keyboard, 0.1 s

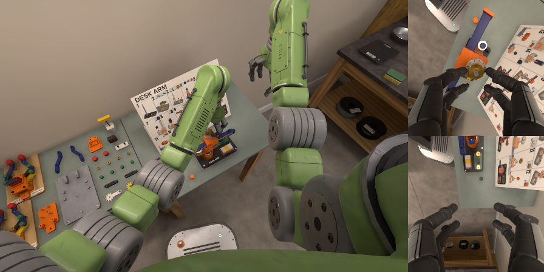R 216 533 517, 1 100 0, -50 0 86, 66, tips 19 -41 146, 18 41 147, -18 41 146, -18 -41 146. L 23 650 402, -1 100 1, -84 -1 54, 33, tips 19 25 147, 18 -24 147, -18 -24 147, -18 24 147. Base. Camera 871, 0 87 49, 100 0 0

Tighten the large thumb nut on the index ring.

L> x10 thumb 0 -3 0 index 0 2 0 middle 0 3 0 ring 0 -3 0
